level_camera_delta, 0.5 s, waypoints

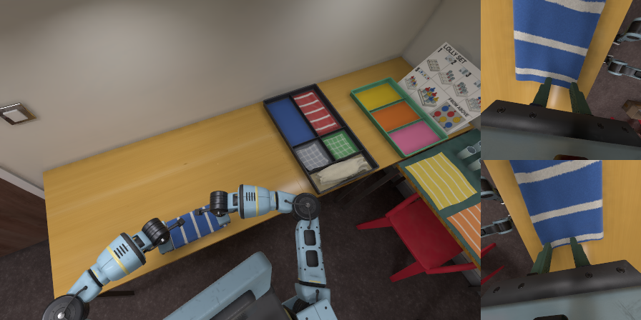R -42 1087 282, 0 100 0, -41 0 91, 36. L -255 1087 177, 0 100 0, 41 0 -91, 36. Base. Camera 1943, 4 89 46, 100 -4 0

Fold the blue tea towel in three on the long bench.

R500517500500500500504 L500517500499502500502 B501500500
